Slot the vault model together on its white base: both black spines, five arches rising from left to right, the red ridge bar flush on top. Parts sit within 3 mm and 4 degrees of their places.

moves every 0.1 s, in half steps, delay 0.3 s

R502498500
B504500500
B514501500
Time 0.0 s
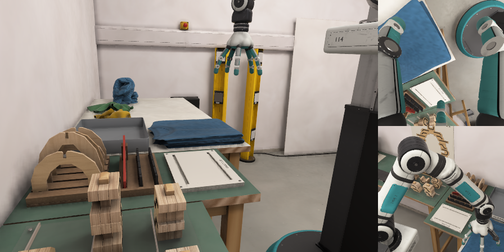C515 R551510510500600500536500407158t500410647i585472647m553573647r447573647l415472647e606370472

B526501500
B535502500
B540502500
B539502500
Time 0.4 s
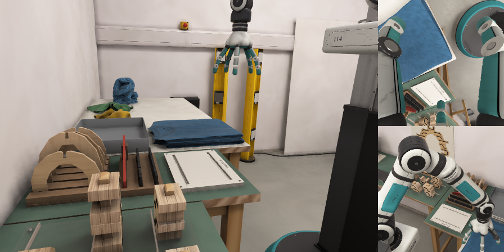C515 R548510508500600500536500407158t500410647i585472647m553573647r447573647l415472647e604370471

B532502500
B520501499
B508500499
hold
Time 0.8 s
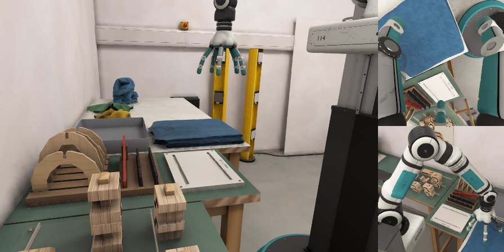C515 R533510502500600500536500407158t500410647i585472647m553573647r447573647l415472647e589370465

hold
hold
hold
hold
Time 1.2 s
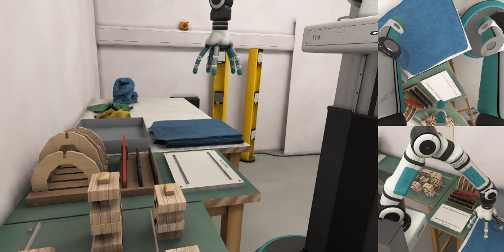C515 R530510500500600500536500407158t500410647i585472647m553573647r447573647l415472647e584370463

hold
hold
hold
Ri505498498l495498498
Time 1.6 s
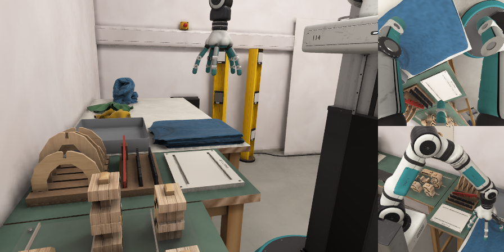C515 R529510500500600500536500407158t500410647i585472647m553573647r447573647l415472647e584370463

Ri514496493l486496493
Ri518494490l482494490
Ri521493486l479493486
Ri516495488l484495487
Rl490497492
hold
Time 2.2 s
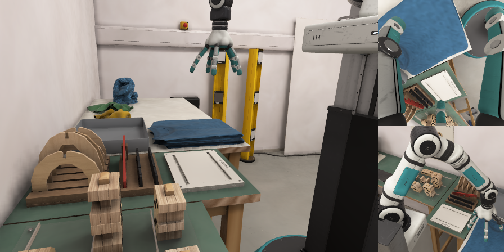C515 R529510500500600500536500407158t500410647i599468640m553573647r447573647l401468640e584370463

Ri503499497l498499498
R499500496t500502500i502499498m499498500r501498500
R493500483500502500500t500505500m497496500r503496500
R484502466500504500500t500509500m495493500r505493500
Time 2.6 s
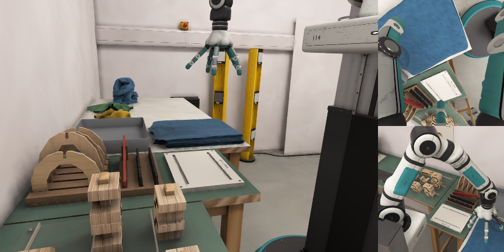C515 R529510500500600500536500407158t500410647i611464631m553573647r447573647l387463629e584370463

R473504448500512500500t500510500m494492500r506492500
R467506434500522500500t500510500m494491500r506491500
R464508431500530500500t500508500m494491500r506491500
R465508435500534500500t500506500m494491500r506491500
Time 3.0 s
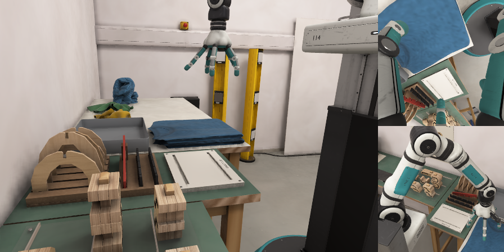C515 R526511495500600500533500406150t500417647i612463630m549567647r451567647l391464632e583370461

R467508436500534502500t500505500m493491500r507491500
R467508436498534502500t500505500m493492500r507492500
R469508436498536500500t500507500m493491500r507491500
R467508436498536500500t500508500m493491500r507491500
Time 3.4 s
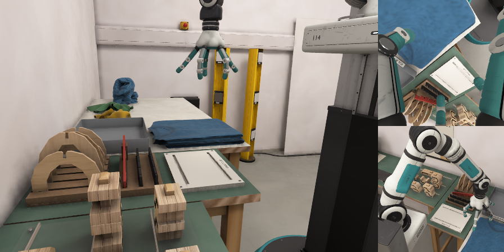C515 R518513480501600501511501401126t500427647i612463630m542556647r458556647l391464633e578371456

R467508436500534500500t500508500m493491500r507491500
R467508436500534500500t500508500m493491500r507491500
R467510436498536502500t500508500m493491500r507491500
R467510436498536502500t500508500m493490500r507490500
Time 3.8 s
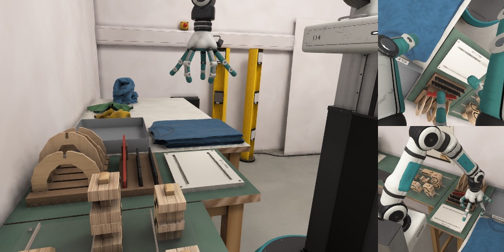C515 R510515466500600500484500401103t500435647i612463630m533546647r467546647l391464633e574373450

R470510438498536500500t500509500m493490500r507490500
R468512438500534500500t500510500m493490500r507490500
R468512438500534500500t500511500m493490500r507490500
R467512436498536502500t500511500m493490500r507490500
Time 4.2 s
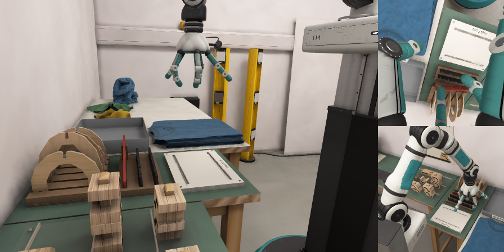C515 R504517454500600500461500408082t500444647i612463630m527537647r473537647l391464633e568376444

R468514438498536502500t500511499m493490499r507490499
R468516438500534500500t500511499m493490499r507490499
R468516438500534500500t500512500m493490500r507490500
R468516438498536500500t500512500m497496500r503496500
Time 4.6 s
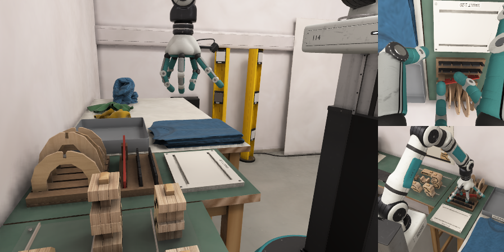C515 R495520438500600500435500424052t500458647i612463630m518524647r482524647l391464633e563380438

R470518440498536502500t500511500m497496500r503496500
R470522440500534502500t500511500
R470526440500534500500t500504500m499498499r501498499
R470530442498534500500t500508495i499500501m494492495r506492495l498500498
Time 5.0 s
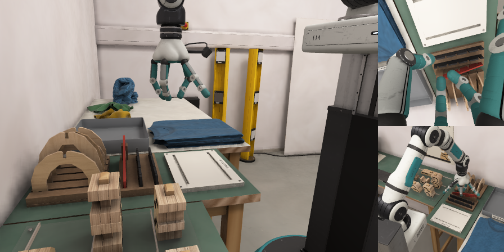C515 R487524424500600500417500444028t500472647i612463630m511515647r489515647l391464633e557386431

R471538448498528502500t500501500i501500499m500499500r500499500l496499497
R477544457498522502500t500503500m500501500r500501500
R488542476498514500500t500509496i499500500m496494496r504494496l498499498
R497534492t500522485i497501503m488484487r512484487l503501502
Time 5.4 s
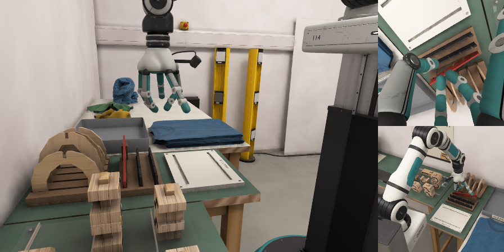C515 R480531411500600500405500468014t500482644i612463630m508511645r492511645l391465633e551394424

R500518500t500498502i502499498m501502502r498502502l499500499
R502504502500500502500t500494504m501504502r499504502
Rt500501500i501500499m496498498r504498498l502501501
Rt500496503i502499498m502505502r498505502l498499498
